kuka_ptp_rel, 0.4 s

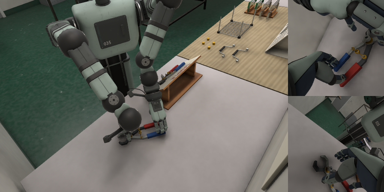R joints 111 -7 12 61 -8 -86 -158, 489 -104 48, -1 1 -100, -100 3 1, 68, tips 13 -1 105, 18 79 106, 3 81 105, -10 80 102. L joints 121 -4 37 106 36 19 7, 506 19 26, 0 1 -100, -99 13 0, 36, tips 12 -15 104, 18 -63 105, 3 -64 105, -10 -65 102. Torso joints 730. Base. Camera 966 -157 675, -69 21 -69, 39 92 -11

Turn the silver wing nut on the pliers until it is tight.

R: PTP_REL {A1 -0.18, A2 -0.04, A3 -0.06, A4 0.00, A5 -0.05, A6 0.17, A7 0.02}
R: GRIP(50.4)
R: SET_thumb({thumb_x 0.0, thumb_y 4.3, thumb_z 0.1})
R: SET_index({index_x -0.1, index_y -7.3, index_z 0.0})
R: SET_middle({middle_x 0.0, middle_y -8.3, middle_z 0.0})
R: SET_ring({ring_x 0.0, ring_y -7.0, ring_z 0.0})
L: PTP_REL {A1 0.01, A2 0.03, A3 0.00, A4 -0.05, A5 -0.03, A6 -0.07, A7 -0.06}
L: GRIP(36.8)
L: SET_index({index_x -0.2, index_y -1.1, index_z -0.3})
